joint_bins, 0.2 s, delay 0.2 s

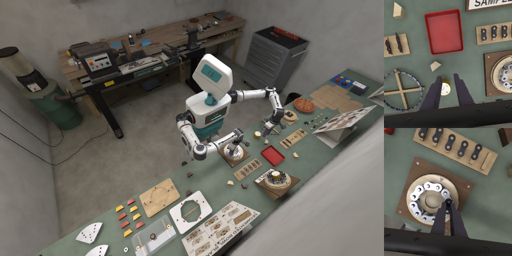R joints 97 13 -93 104 96 -87 74, 374 9 932, 1 0 -100, 28 -96 0, 11. L joints 101 63 -85 107 100 -102 46, 423 314 1007, 0 0 -100, 1 -100 0, 32. Torso joints 344. Base. Camera 757 -598 2095, -52 32 -79, 54 84 -1

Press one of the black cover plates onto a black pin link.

127 127 127 128 128 128 127 22 128 128 128 128 128 128 128 64 128 128 128 128
